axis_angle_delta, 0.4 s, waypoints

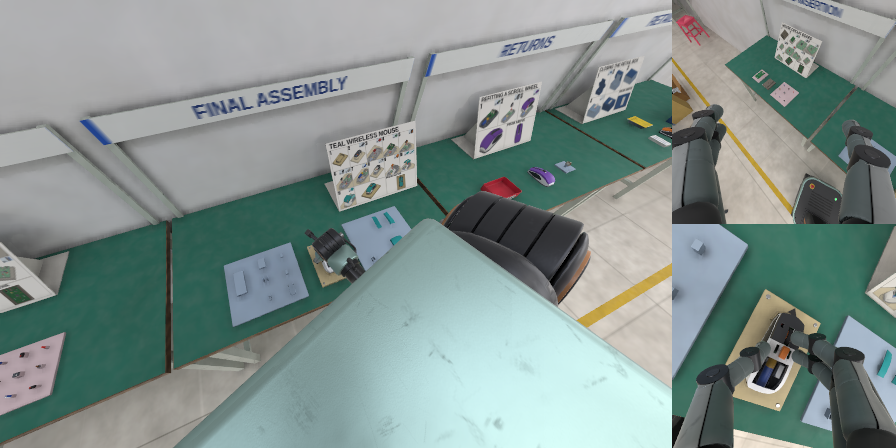R 416 -273 82, 38 -20 -90, 18 -94 29, 22, tips 0 -24 147, 12 15 147, -12 16 147. L 305 377 700, 63 38 -68, 39 -91 -14, 126, tips 0 75 145, 12 -74 147, -12 -74 147. Base. Head -42 56. Camera 104 -48 814, 42 -38 -83, -67 -74 0

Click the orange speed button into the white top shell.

right position: -0.1 1.8 -0.6; rotation: -0.35 -0.09 -0.93 0.1; gripper: 1.7; thumb: 0.0 0.6 -0.2; index: 0.0 0.0 0.0; middle: 0.0 0.0 0.0
left position: -0.1 0.1 0.0; rotation: -0.75 0.60 0.26 0.1
base: 0.0 -0.1 0.0
